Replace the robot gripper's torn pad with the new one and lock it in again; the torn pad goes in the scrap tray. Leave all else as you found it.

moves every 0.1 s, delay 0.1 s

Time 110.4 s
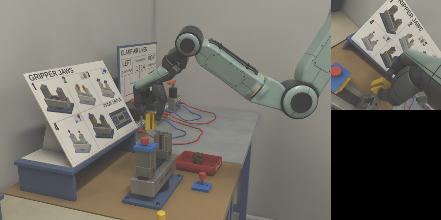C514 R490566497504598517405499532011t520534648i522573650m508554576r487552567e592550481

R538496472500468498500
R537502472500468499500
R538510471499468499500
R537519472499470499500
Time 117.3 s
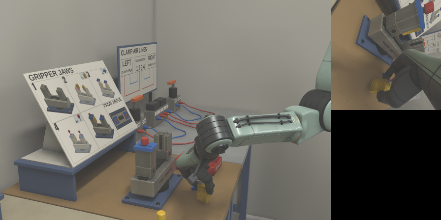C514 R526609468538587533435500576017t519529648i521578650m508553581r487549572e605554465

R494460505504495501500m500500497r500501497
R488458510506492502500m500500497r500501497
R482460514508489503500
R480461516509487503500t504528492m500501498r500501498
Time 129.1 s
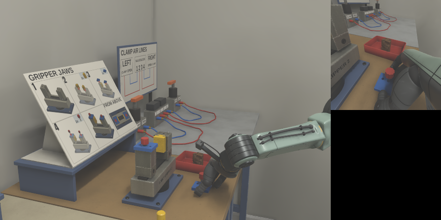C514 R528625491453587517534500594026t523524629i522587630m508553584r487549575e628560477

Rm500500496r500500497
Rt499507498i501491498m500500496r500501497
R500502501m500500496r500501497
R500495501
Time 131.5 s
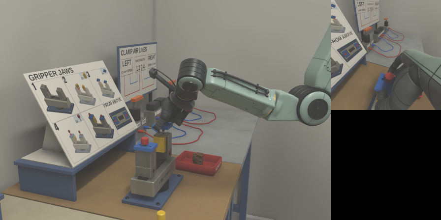C514 R496579504453587517534500594027t522524629i522587630m508555576r487551567e599553475

hold
R500503499
R500505498500501499500
R501506498
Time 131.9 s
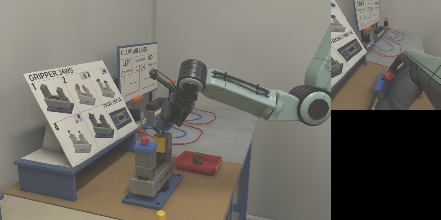C514 R496580504453587517534500594027t522524629i522587630m508555576r487551567e599553475

R500505499
R500504500
R500503500
R500504500
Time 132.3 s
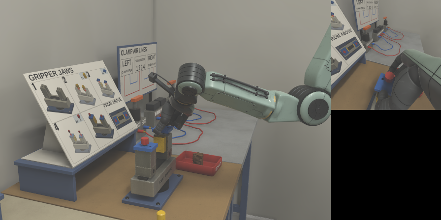C514 R496582504454587517535500594027t522524629i522587630m508555576r487551567e599553475

R500504500
R500504500
R500504500
R500505499
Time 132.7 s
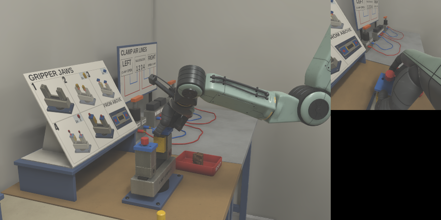C514 R497583504454587517535500594027t522525629i522587631m508555576r487551567e599553475

R500504499
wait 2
Rt499505498i501493498
R500499499t500502500i501497500
Rt500499500i500500501
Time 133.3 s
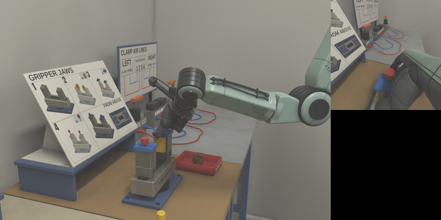C514 R497584504454587517535500594027t522525629i522587631m508555576r487551567e599553475

R500498499i500501500
R500497500t500499499
R500496500t500498500i500500499
R501493501t499496503i499502501
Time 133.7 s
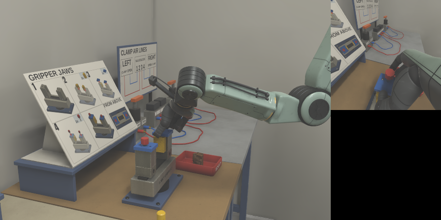C514 R497583504454587517535500594029t522523629i522589631m508555576r487551567e599553475

R501490502t500502501i500500499m500498514r500497512
R502488503t500506499i500496499
R502488503t501505498
R501490502i500495500
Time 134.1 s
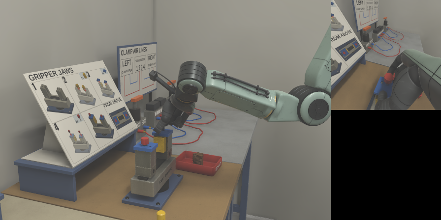C514 R497580504454587517535500594027t522524630i522588630m508552587r487548577e599553475

R500494501t500503499i501495500
Rt500504500i501495500
Ri501495500
Rt500503500i500495500
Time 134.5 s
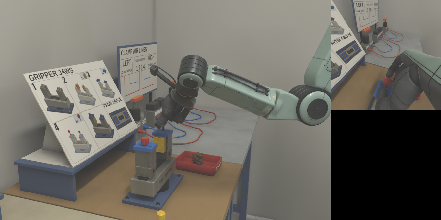C514 R497577505454587517535500594018t522529629i523581630m508552590r487548579e599553475

Rt500503500i500495500
Rt500503500i501495500
Rt500503500i501495500
Rt500504500i501495500
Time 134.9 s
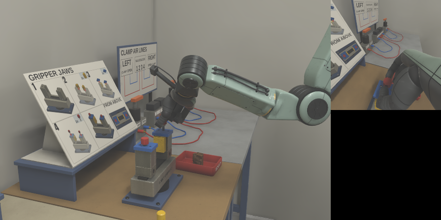C514 R497577505454587517535500594011t523533629i524575630m508552590r487548579e599553475

Rt500504500i500495500
Rt500501499i500498499m500500499
Rt500507496i501493496m500500497r500500497
Rt501512494i502489493m500500496r500500496
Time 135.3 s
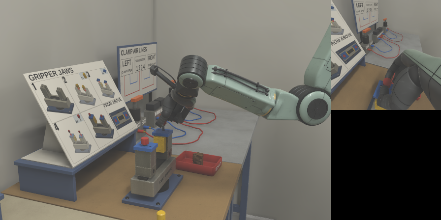C514 R497577505454587517535500594008t523535629i524572631m508552590r487548579e599553475

Rt501513494i502488493m500500496
Rt502514494i503486493m500500496r500500497
R500500501t502513495m500500496r500500497
R500502502m500500496r500500497
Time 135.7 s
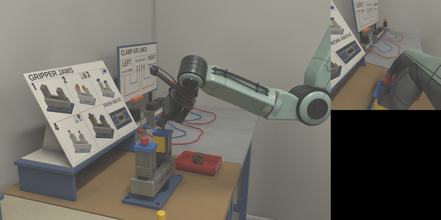C514 R497577505454587517535500594006t522537627i524572630m508553584r487548575e599553475

R500505502m500500496r500501497
R500507501
R500509501m500500497r500501497
R500511501
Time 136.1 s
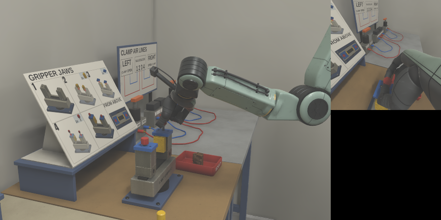C514 R497578505454587517535500594005t523538627i525571630m508553579r487549571e599553475

R500512501m500501497r500501498
R501513500
R500514500r500502499
R499513500
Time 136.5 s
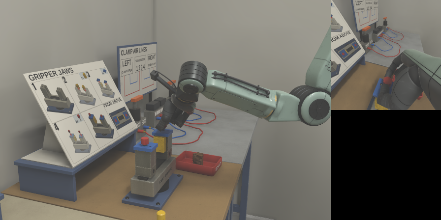C514 R497581505453587517535500594006t524538627i526572630m508554576r487551568e600554475

R500511500
R500511500
hold
hold
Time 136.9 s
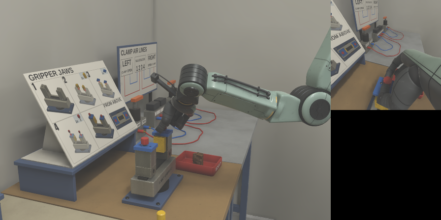C514 R497582506453586517535500594005t524538626i526572629m508554576r487552568e600554475

hold
R500508500t500506498i500492497
R500505500t500500501i500499500
R500504500t500499500i501500500
R500503500i501500500
R500501501t500498500
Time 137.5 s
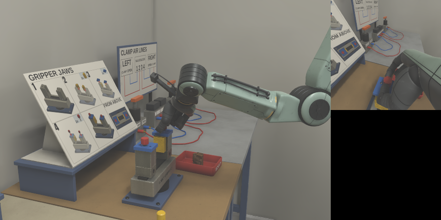C514 R497582505454587517535500594007t524537626i526574630m508554576r487552568e600554475

R500500501i499500500
R500499500t500494502i499504500m500500501r500500501
R500496500t499490503i498512500m500499506r500498505
R500490500t498487503i497514500m500498509r500497508
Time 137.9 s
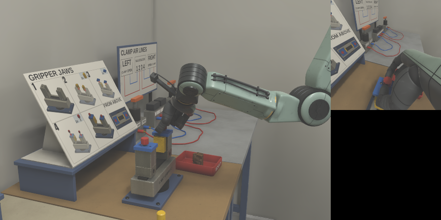C514 R497581506454587517535500594017t524530628i525579630m508553578r487551570e600554475

R500483500t497489505i497512502m500499509r500497508
R503473499t495491511i497510508m500500507r500499506
R507466497t496494510i498507509
R511465496t497498504i498504506m500500502r500500502
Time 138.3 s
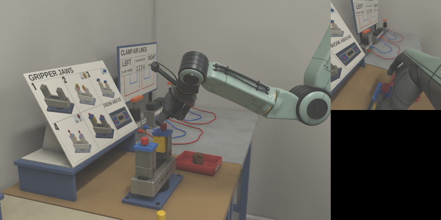C514 R499570505454587517535500594037t519517639i521595638m508552588r487549579e598553475

R514468495501500500500i499501502m500500501
R512476495t500500499
R509484496t502500499
R504492498
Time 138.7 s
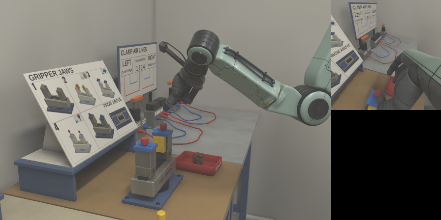C514 R504560503453587518535499594038t518517639i520596640m508552589r487548579e598553474

R501498500t501500500
hold
hold
R500500500
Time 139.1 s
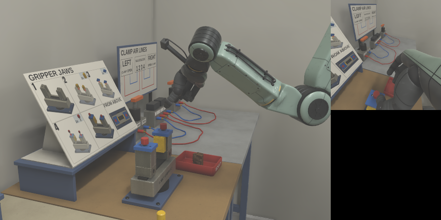C514 R504559503454587518535499594038t520517639i520596640m508552589r487548580e598553474

hold
Rm500500501
hold
hold
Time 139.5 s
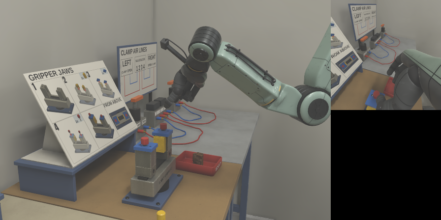C514 R504559503454587518535499594038t520517639i520596640m508552590r487548580e598553474

done
